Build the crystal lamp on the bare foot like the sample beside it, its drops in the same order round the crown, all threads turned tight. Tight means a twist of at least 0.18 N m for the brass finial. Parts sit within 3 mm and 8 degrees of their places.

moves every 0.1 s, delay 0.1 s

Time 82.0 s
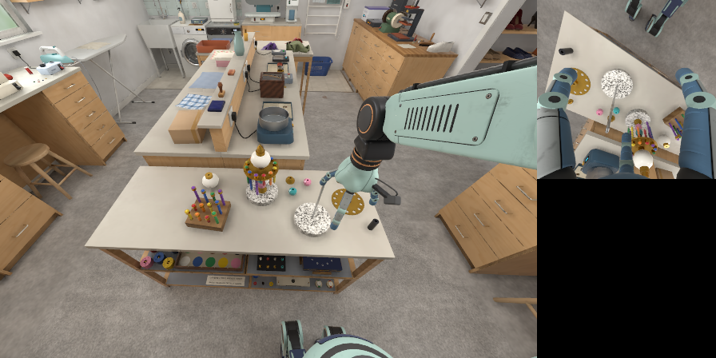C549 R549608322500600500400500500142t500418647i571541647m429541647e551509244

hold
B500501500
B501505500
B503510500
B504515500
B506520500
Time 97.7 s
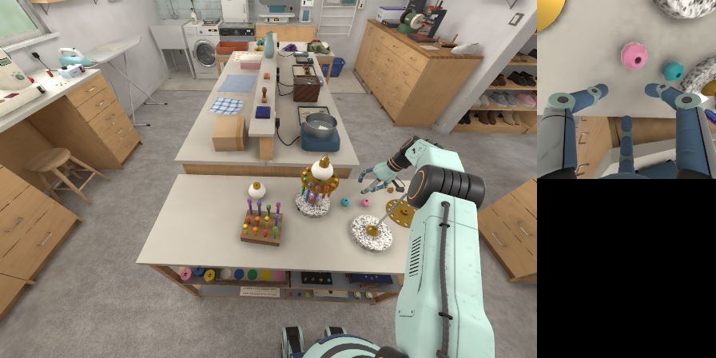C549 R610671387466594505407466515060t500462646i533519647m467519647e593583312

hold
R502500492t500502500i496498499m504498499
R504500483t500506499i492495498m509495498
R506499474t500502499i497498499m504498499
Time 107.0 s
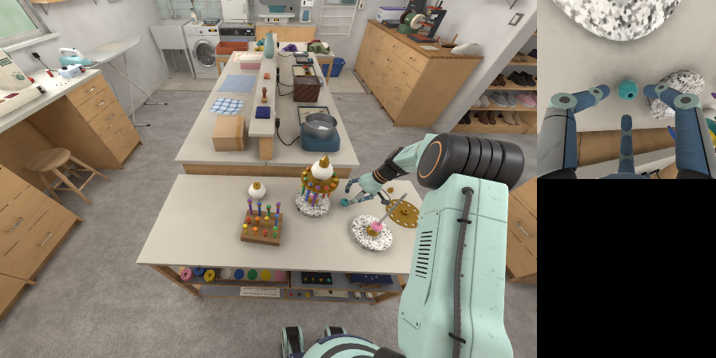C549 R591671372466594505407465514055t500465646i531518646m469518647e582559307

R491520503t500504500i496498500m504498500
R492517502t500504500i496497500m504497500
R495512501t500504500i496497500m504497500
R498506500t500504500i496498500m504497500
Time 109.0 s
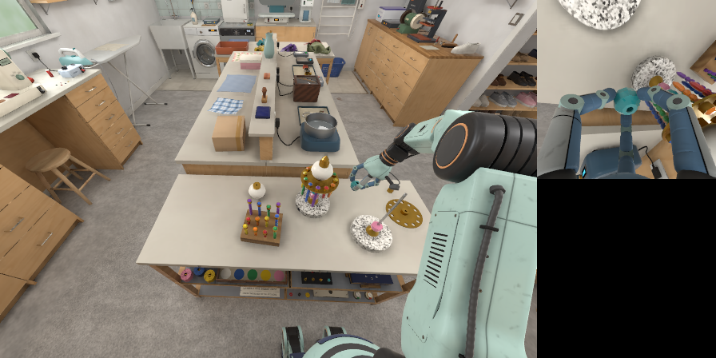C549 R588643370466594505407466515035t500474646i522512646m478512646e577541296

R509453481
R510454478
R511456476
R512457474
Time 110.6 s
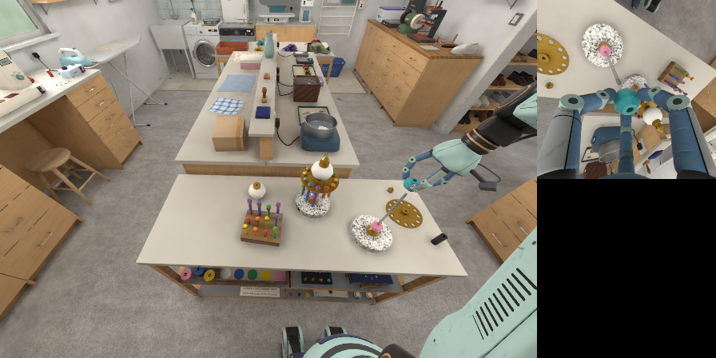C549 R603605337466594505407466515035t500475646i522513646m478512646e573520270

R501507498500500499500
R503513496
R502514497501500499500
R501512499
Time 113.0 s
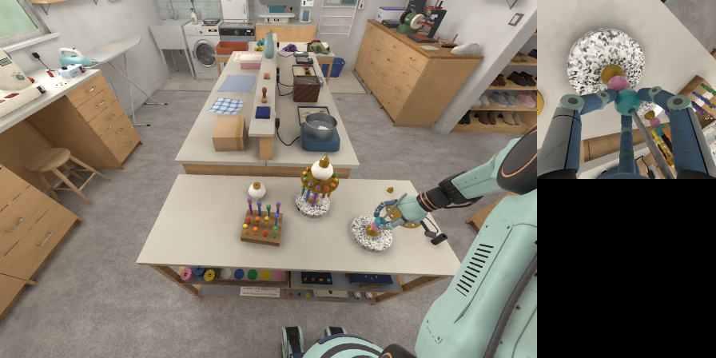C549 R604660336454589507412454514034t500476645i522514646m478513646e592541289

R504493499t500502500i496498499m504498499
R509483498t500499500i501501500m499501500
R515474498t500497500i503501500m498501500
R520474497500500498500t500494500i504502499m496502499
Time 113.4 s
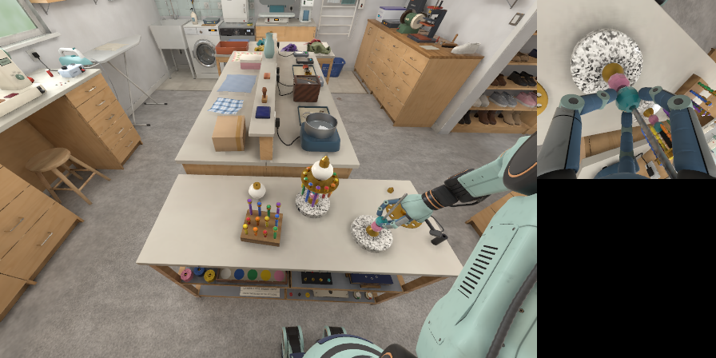C549 R608653336454588507413453514037t500475645i523514646m477514647e592539286

R525480496499500496500t500492501i506503500m493504500
R533491495499500493500t500493501i505502500m494503500
R542502493498500491500
R546509493498500489500
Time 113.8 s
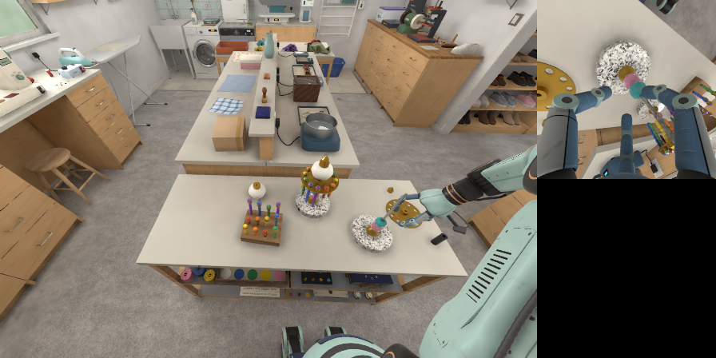C549 R622649333462592506409462514051t500467646i529517646m470517647e595538284

R548512493498500488500t500499500
R547514493498500488500t500499500
R547516492498500488500
R546517492498500487500
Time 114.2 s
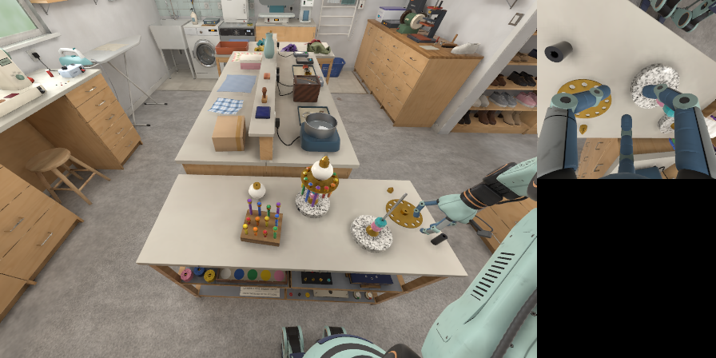C549 R643655330478598503404478515053t500465646i530517646m470518647e601544284

R546518493499500487500
R542519494499500488500
R537521494498500490500
R525519497499500492500
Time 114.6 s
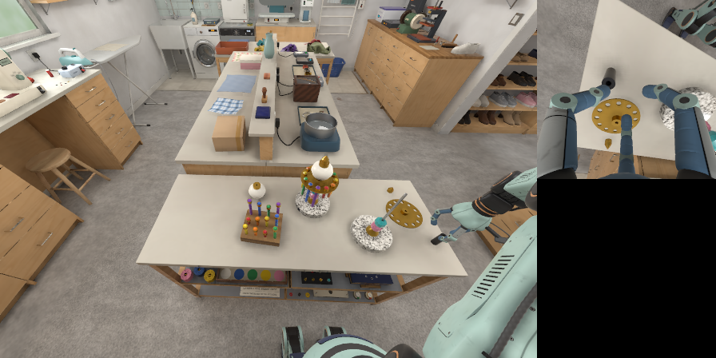C549 R660662328493600501401493515053t500465646i530517646m470518647e606549284

R513515499500500494500
R504507499
hold
R500500500
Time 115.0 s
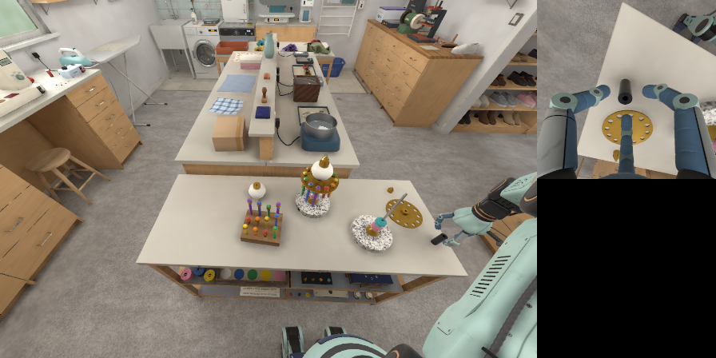C549 R665667327499600500401499515053t500465646i530517646m470518647e609553285

hold
R500502501t500504500i496498500m505497500
R500509502
R501517503t500504500
R501519503t500504500i496498500m505497500
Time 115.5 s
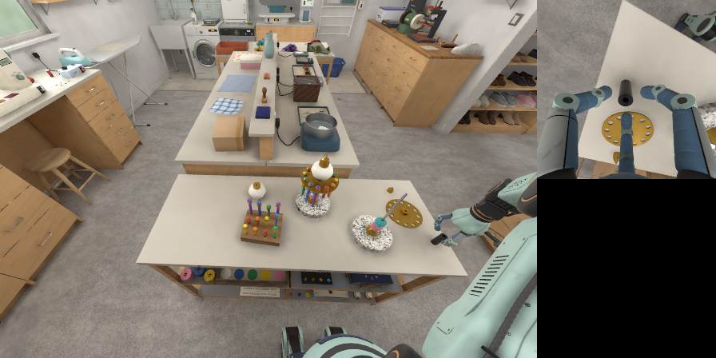C549 R666670327500600500401500515046t500469646i527515646m474515647e610554286

R501518502t500504500m505497500
R501511501t500504500i496498500
R500505500t500504500i497498500m505497500
Rt500504500i496498500m505497500
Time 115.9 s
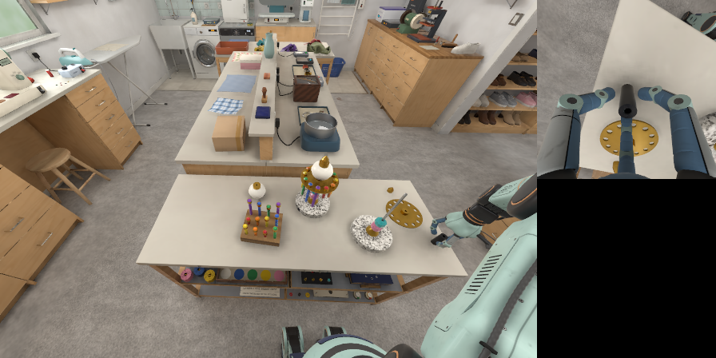C549 R666676328500600500401500515035t500474646i522513646m479512647e612559288

Rt500504500i497498500m505497500
Rt500504500i497498500m505497499
Rt500504500i496498500m505497499
Rt500504500i496498500m504497500
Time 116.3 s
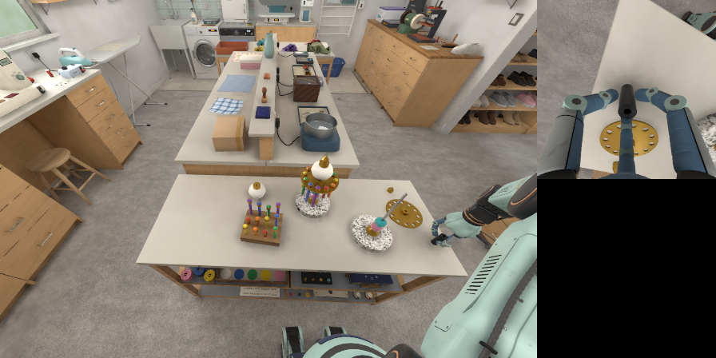C549 R666676328500600500401500515025t500478646i519511646m484509646e612559288

Rt500504500i496498500m504498500
Rt500502500i501500500m499500500
Rt500503498i495497497m505497497
Rt500507497i490494495m510494494
R500499500t500510495i486492493m514492492
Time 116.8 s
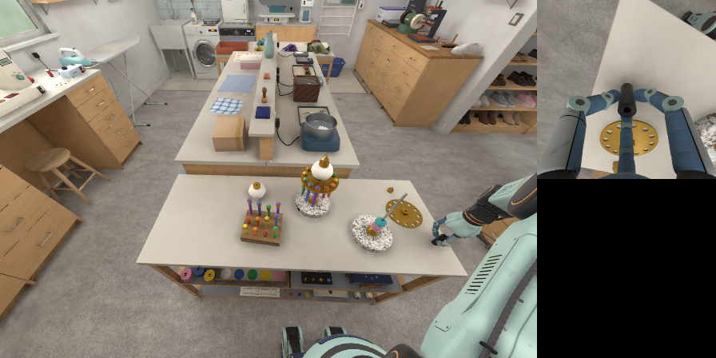C549 R666676328500600500401500515020t500481646i517510646m487508646e612559288

R500491500
R498481501
R492470502m512494493
R485462503
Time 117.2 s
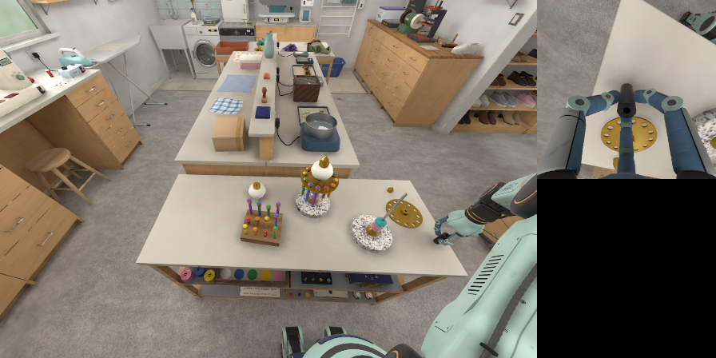C549 R665672328500600500401500516018t500482646i516510646m487507646e610557287

R479457503499500500500
R476455504
R475455505
R475456505
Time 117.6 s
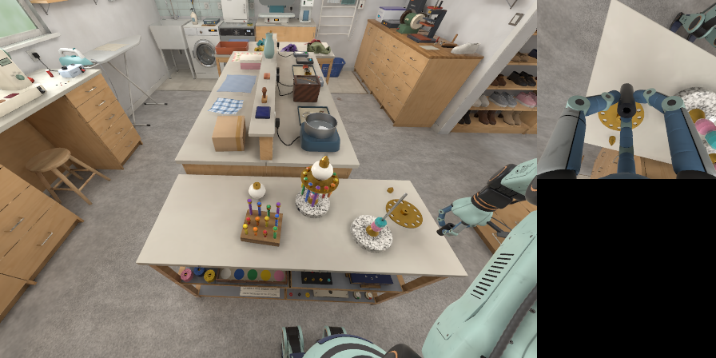C549 R657654330500600500401500516018t500482646i516510646m488507646e601544284

R474456505
R473457505
R473457505
R472457506
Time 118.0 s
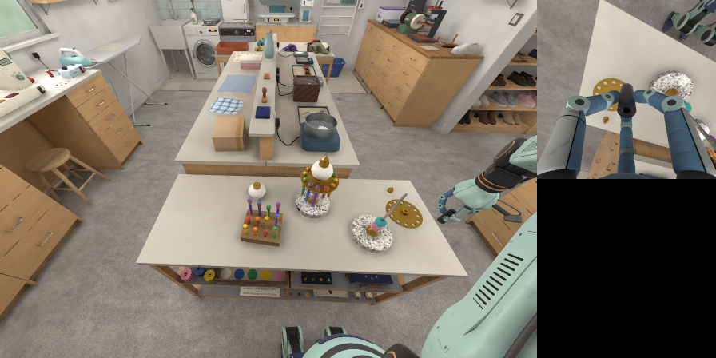C549 R646635332500600500401500516018t500482646i516510646m488507646e590532279

R472458506
R470459506
R468462506
R465464507
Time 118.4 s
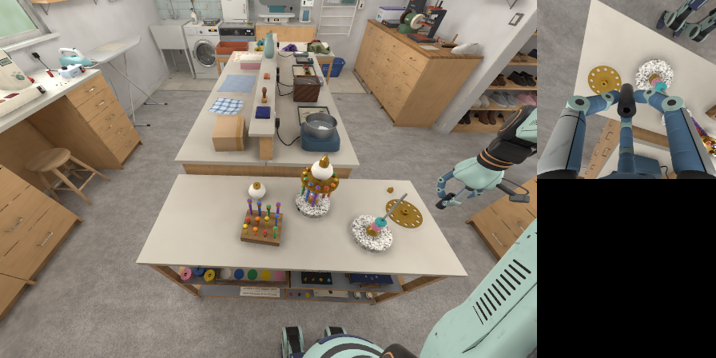C549 R633617334500600500401500515018t500482646i516510646m488507646e579523274

R461468508
R458474508
R457483508
R460491507
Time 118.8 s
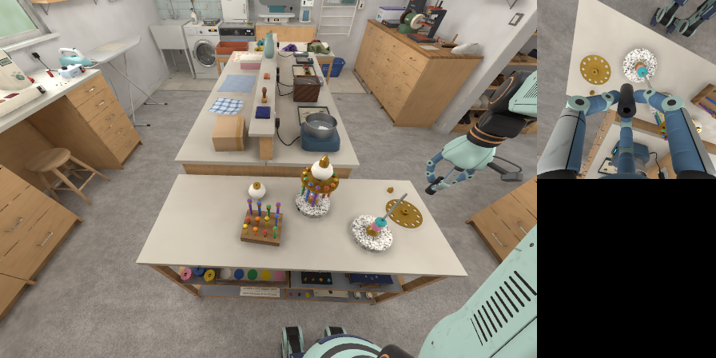C549 R617603337500600500401500516018t500482646i516510646m488507645e569518268

R469497506
R480502504
R491502502
hold
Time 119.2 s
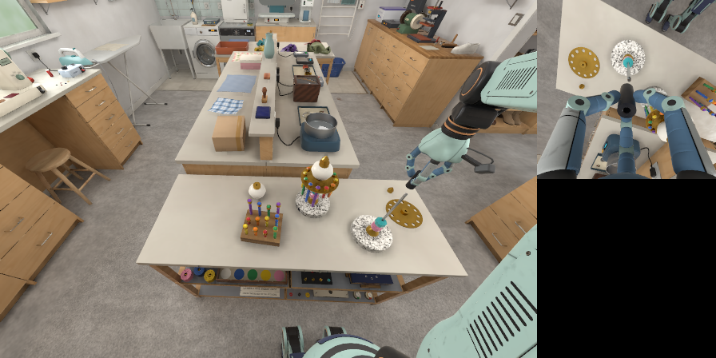C549 R603601339500600500401500515018t500482646i516510646m488507645e564516266

R500500500
hold
R500501500
R502507495
R503513491499500499500
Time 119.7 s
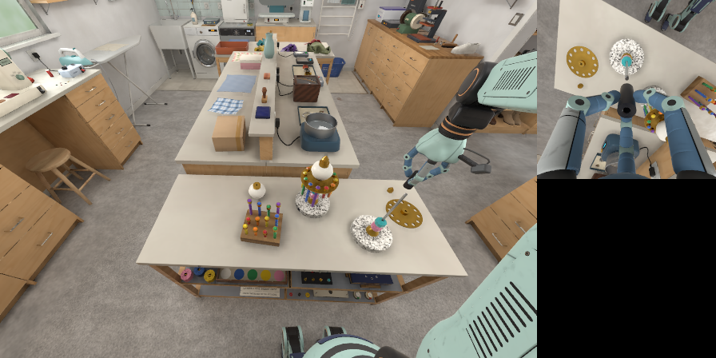C549 R602602339500600500401500515018t500482646i516510646m488507645e563516265

R502513493
R501512498i488492494m512495494
R500513500
R500515500
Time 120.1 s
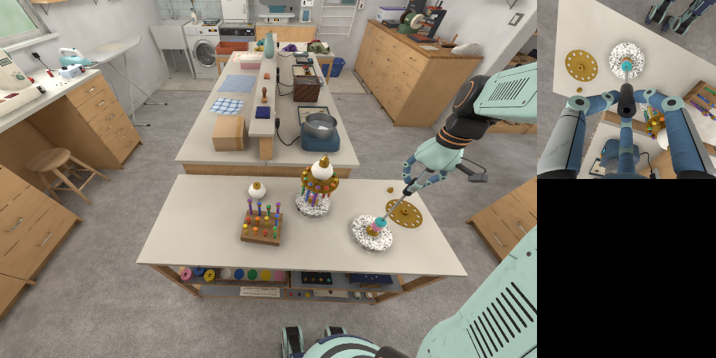C549 R603607337501600499401501515018t500482646i516510646m488507646e564516266

R500522500
R501528500500500501500
R501528499501500507500
R503525499503500514500
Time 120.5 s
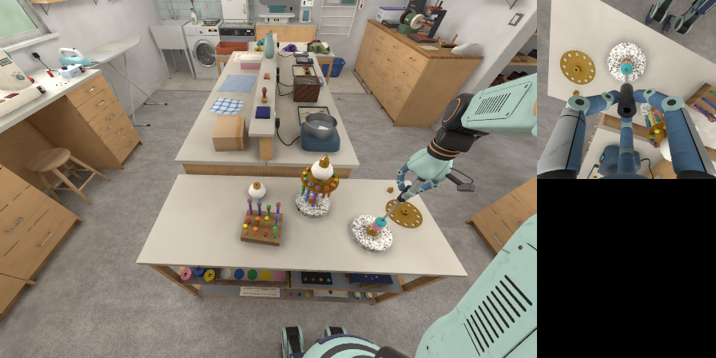C549 R603616337500600498401500515018t500482646i517509646m488507646e565517269

R504524499504500517500
R503524499504500518500
R503525499503500519500i487491493m512492494
R503527499503500519500
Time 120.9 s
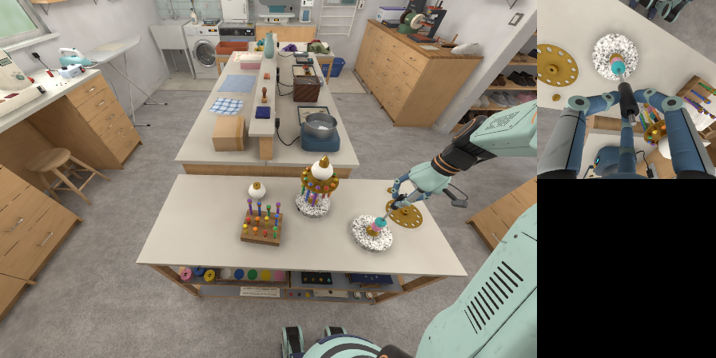C549 R604627337477597503404477515018t500483645i517510646m488508646e574522274

R502530499503500516500
R502532499503500512500t500506498i486490491m513491491
R501530499501500507500
R500525500
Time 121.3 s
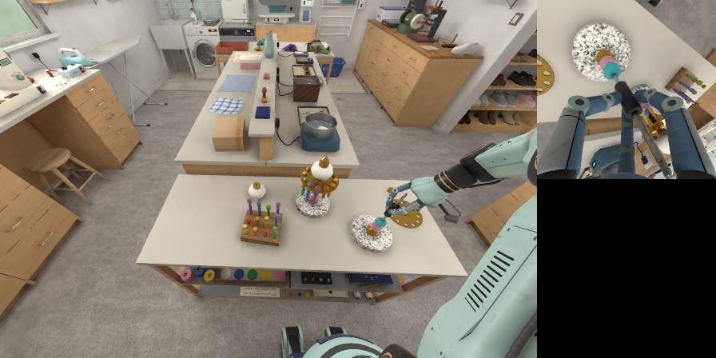C549 R604639337455589507412455514018t500485644i517511647m487509647e585531281

R499518500t500504499i486490492m514490491
R499513499
hold
Ri484489491m514491492
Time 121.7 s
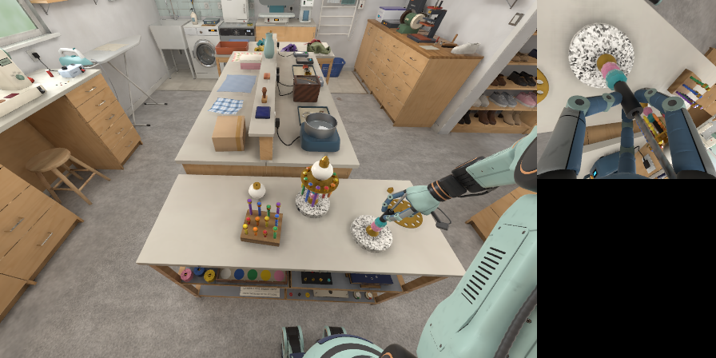C549 R604647337454588507413453514019t500485644i517512647m487509647e588535284

hold
hold
R501498499t500502500i492494496m507495496
R504492499t500501500i501500500m501500500
R510481498t500498500i502501500m498501500
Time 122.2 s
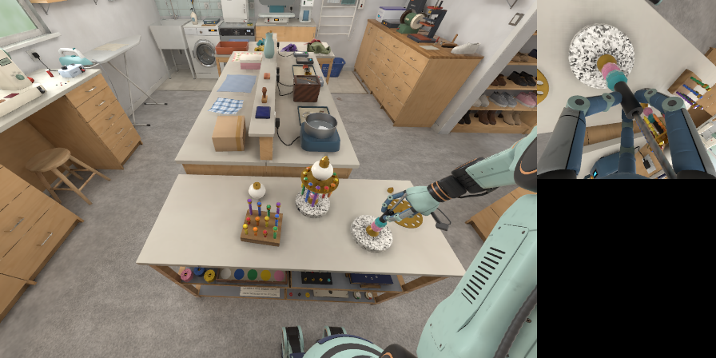C549 R605647336454588507413453514020t500484644i517512647m486510647e588535284

R516472498t500496500i503502500m497502500
R520476500500502498500t500488501i507504499m489506499
R523486505499504496500t500489502i508503499m487506498
R528503513499507493500t500491502i506502499m491504499
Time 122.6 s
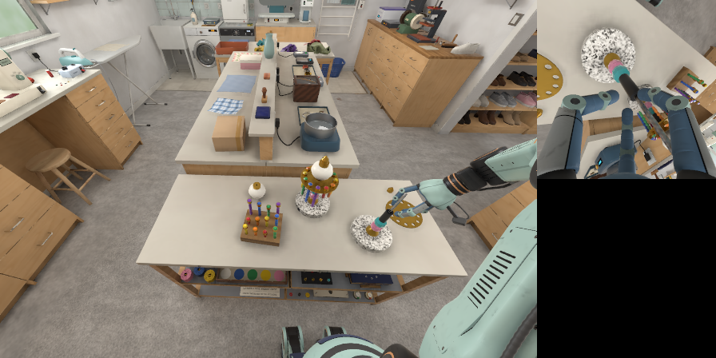C549 R612638337456589508412455515035t500476645i523515647m479514647e588533282

R533518519498509491500i502500500
R535528523497511489500t500497501
R535532524497512488500m500499500
R534534524496512488500
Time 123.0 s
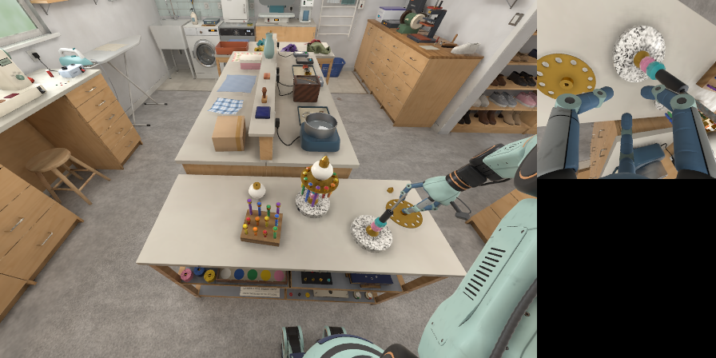C549 R626646345469595509410468529046t500470646i527516647m473516646e593539286

R533534524496511488500
R534535525496511488500
R533534523495511489500
R530535520495511490500
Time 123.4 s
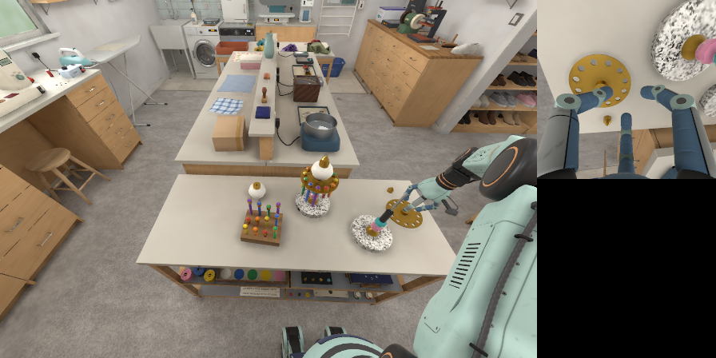C549 R641661355486599506412485546046t500469647i527516647m473515646e599553294

R525535518495510490500
R516529512497508492500
R507520506498505495500
R502510502
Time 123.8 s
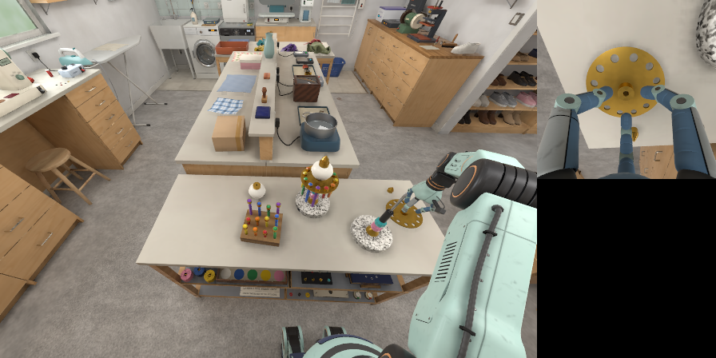C549 R651674361498600501418498558046t500469647i527516647m473515646e603570301

R500504500500501499500
hold
hold
hold
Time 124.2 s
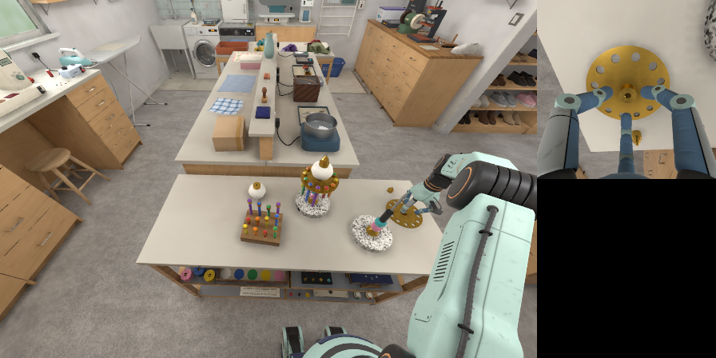C549 R651675361500600500419500559046t500469647i527516647m473515646e603572302

R499506501t500505500i495497500m504498500
R498511501
R499513501t500505500i495497500m504498500
R499512501t500505500i495497500m504498500
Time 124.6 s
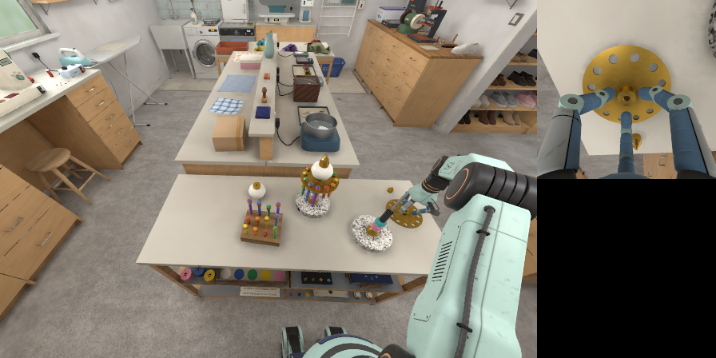C549 R651678362500600500419500559038t500474647i523514647m476514646e603573303

R500508500t500505500i495497500m504498500
R500503500t500505500i495497500m504498500
Rt500505500i495497500m504498500
Rt500500499i499499499m504498500
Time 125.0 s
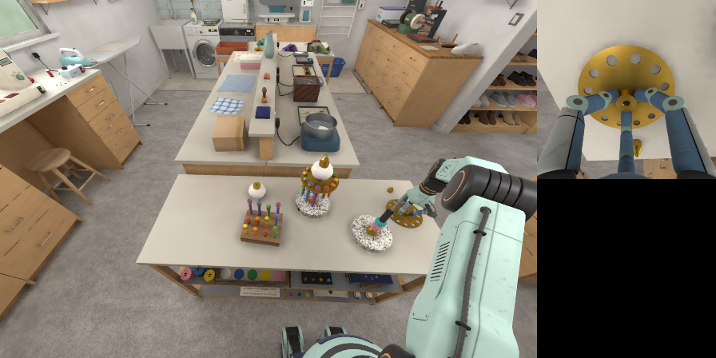C549 R650681362500600500419500559028t500479647i518511647m480511646e603575303

Rt500502499i498498499m501500500
Rt500510496i488493494m510494495
Rt500517493i480488489m517490490
R500499500t500517493i479488488m518489490
R500491500
R500481500t500515493
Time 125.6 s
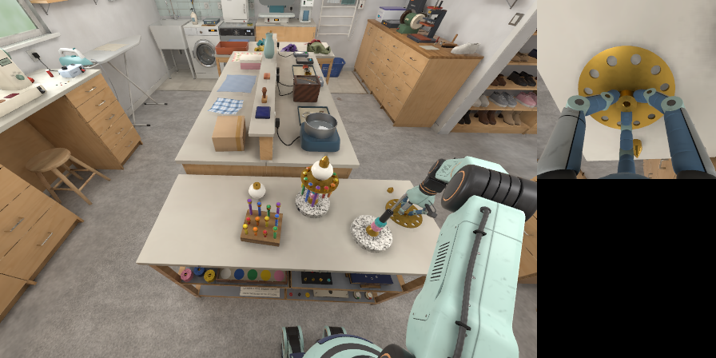C549 R650681362500600500419500559024t500481646i517510647m482510646e603575303

R497468499m518490490
R493458499t500516492i479487487m520489489
R491452499500499500500t500518491i477485485m522488487
R490450499t500520490i474484483m524486485
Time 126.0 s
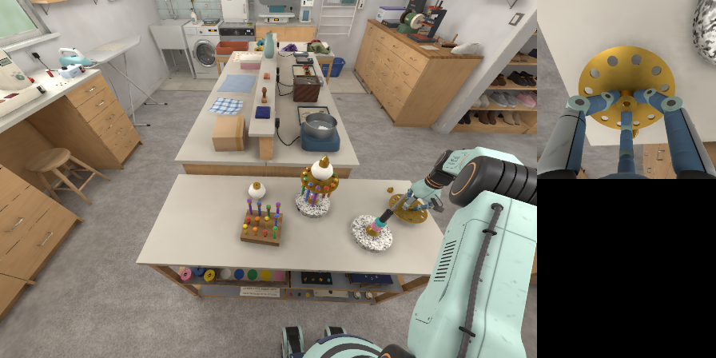C549 R648666362500600501419500559024t500481646i517511647m482510646e599563300

R489449499t500521489i473483482m525486484
R488449499499499500500
R486450499
R484452499
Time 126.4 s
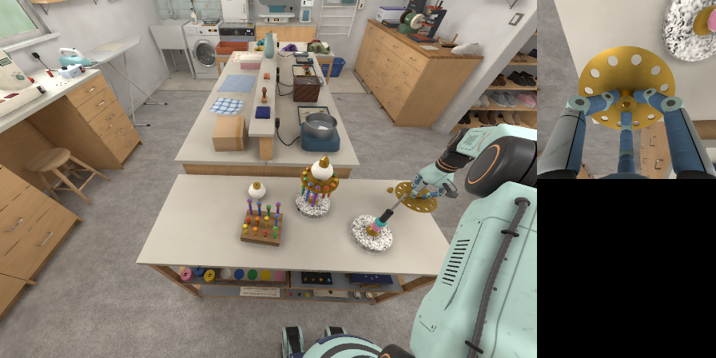C549 R644644361500600500418500557023t500481646i516510647m482510646e593550296

R480454498
R475456498
R470459497500499500500
R465463496
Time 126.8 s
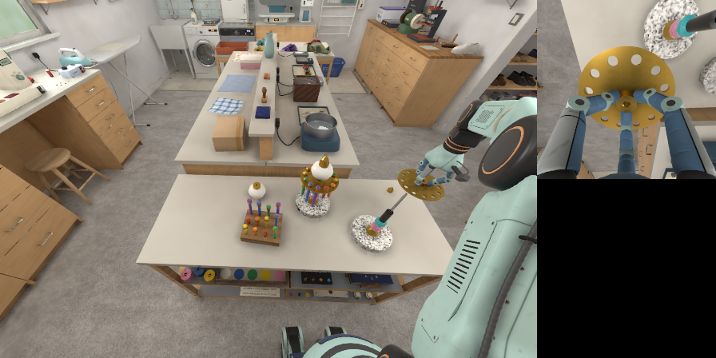C549 R635627360500600500418500557023t500481646i516510647m482510646e587541292

R460468496
R458473496
R458478496500499501500
R461483496
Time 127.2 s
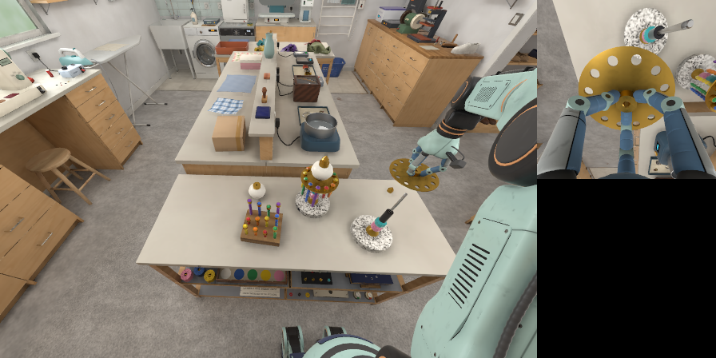C549 R619613358501600500418500557023t500481646i516510647m482510646e576530285

R470489497
R481494498
R491497499
hold
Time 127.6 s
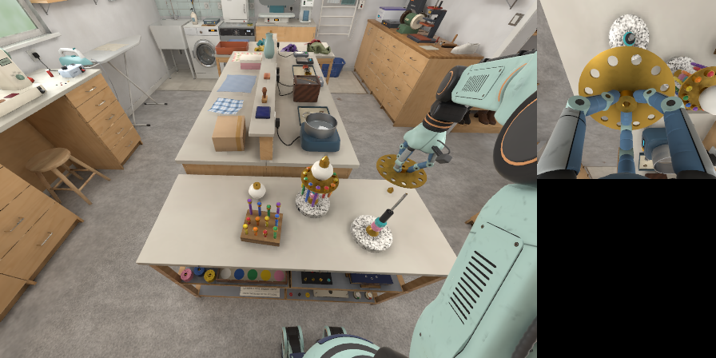C549 R605608357500600500417500556023t500481646i516510647m482510646e569525280

hold
hold
R499500492
R498501482499499500500
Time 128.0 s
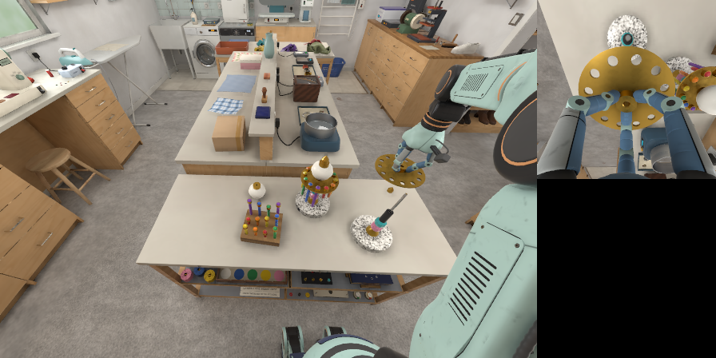C549 R605608355500600500417500556023t500481646i516510647m482510646e569524279

R497501470
R497501463
R497502463499500500500
R497503468
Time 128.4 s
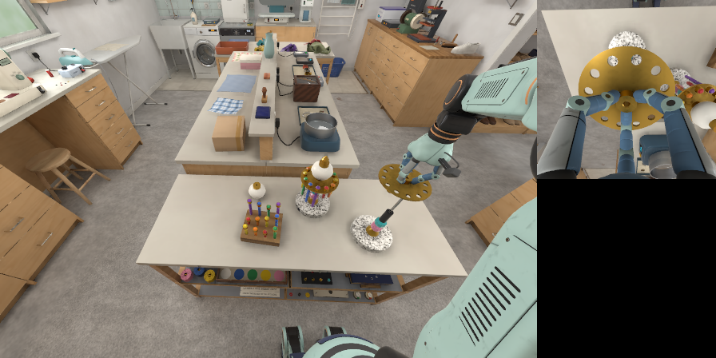C549 R604609341500600500417500555023t500481646i516510647m482510646e565518269

R498507481499499500500
R499510492
R500511499i474483482m526487484
R500511500
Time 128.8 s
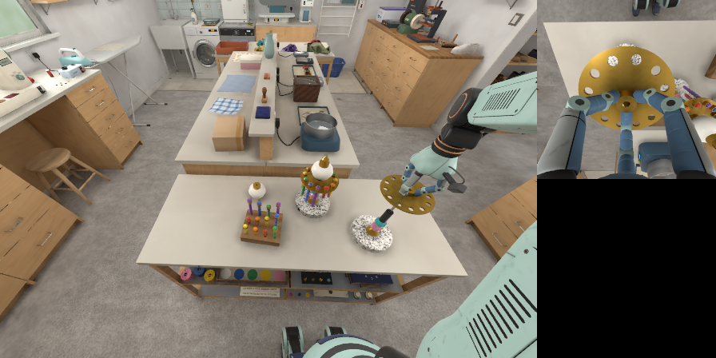C549 R603613336500600499416501554023t500481646i516510647m482510646e564516267

R500518500
R500527500
R500536500
R500541500
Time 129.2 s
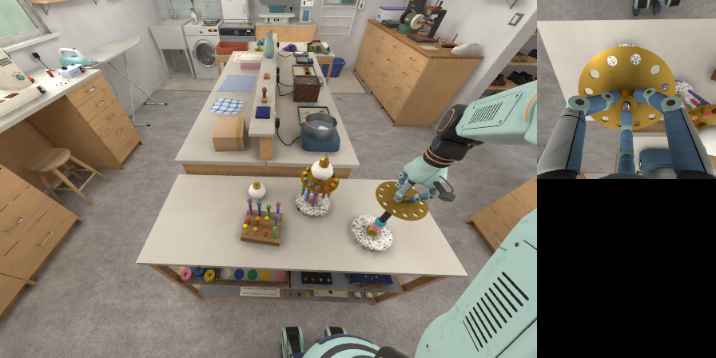C549 R603622336500600499416501554023t500481646i517510647m482511646e566518269

R499535500
R499526500
R500517500
R500511500
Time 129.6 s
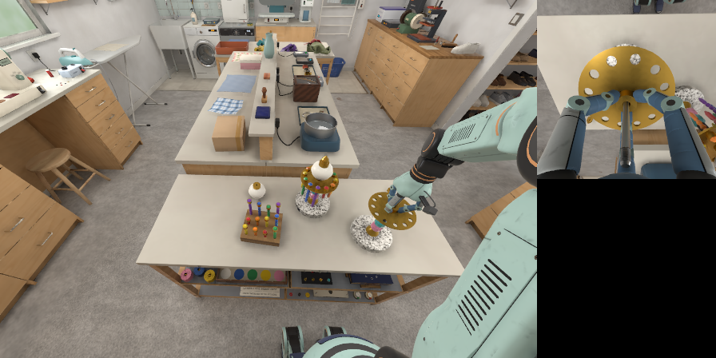C549 R603636336500600499416501555023t500481646i517510647m482511646e569522276

R499505500
hold
hold
R500497500t500516492i479488488m519489489
R500490500t500506498i492496497m507496497
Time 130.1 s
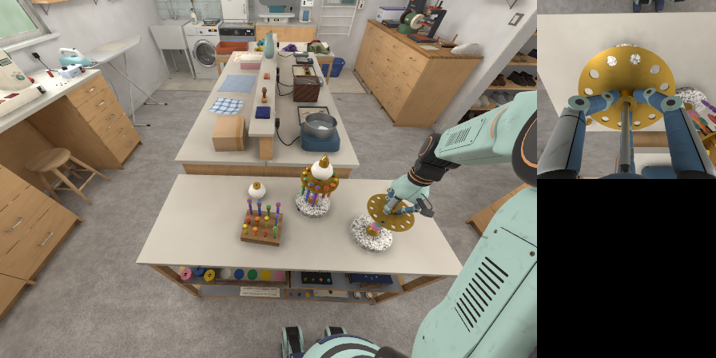C549 R603638336500600499416501555023t500481646i517510647m483510646e569522277

R500478500t500499500i501500500m499500500
R500466500t500497500i503501500m498502500
R500457500t500495499i504502499m496503499
R499454500t500493499i506504499m495503500
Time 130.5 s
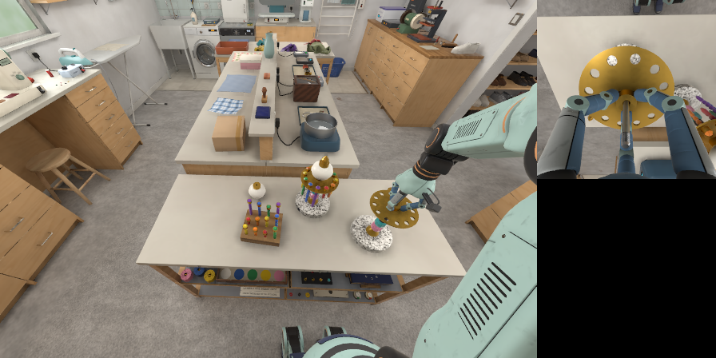C549 R603626336500600499416501554028t500478647i519511647m481511646e566519271

R497460500t500495500i505503500m496502501
R493469501i503502500
R479483504
R464495506
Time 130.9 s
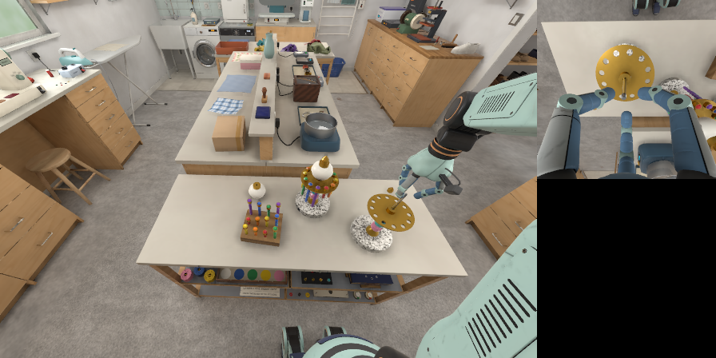C549 R602612336500600499416501555039t500473646i524514647m476514646e564516266

R454503507
R449507508
R448509508
R448511508
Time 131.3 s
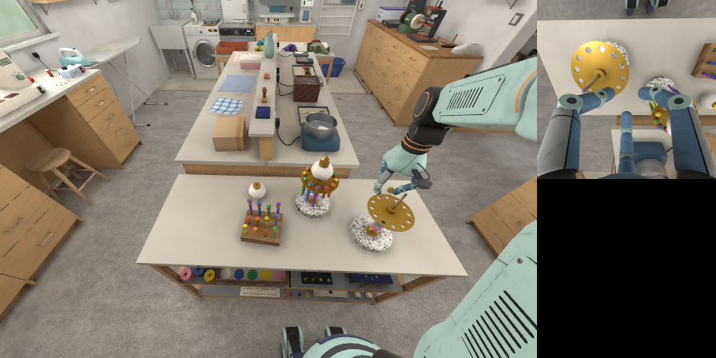C549 R583612339501600499416501554039t500472646i524514646m476514647e558515264

R449512508501500501500
R448513508
R448514508
R449515508
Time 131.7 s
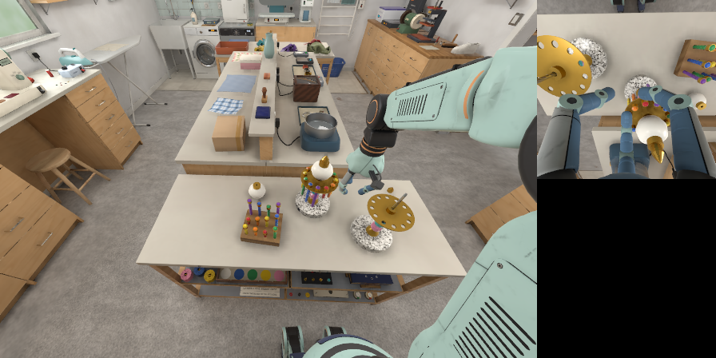C549 R558617343501600499416501554039t500473646i524514646m476514647e552515267

R449516508
R450518507
R451521507
R452523508501500501500
